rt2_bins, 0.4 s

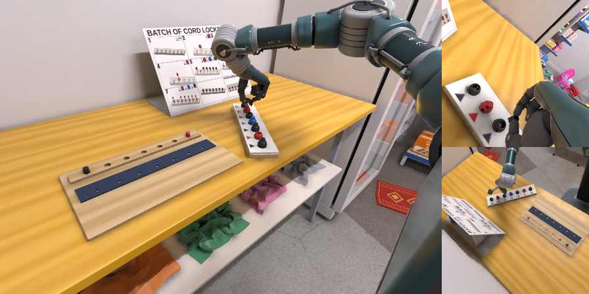R 576 -363 71, -5 -3 -100, -32 -95 4, 1, tips 18 34 106, 19 56 108, 7 45 63, -10 43 56, -22 42 51. Base. Camera 138 249 367, 57 -62 -53, -71 -70 4

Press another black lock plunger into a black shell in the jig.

0 127 129 111 127 128 129 255 128 128 128 128 127 127 128 128 128 128 128 128 128 128 128 128 128 128
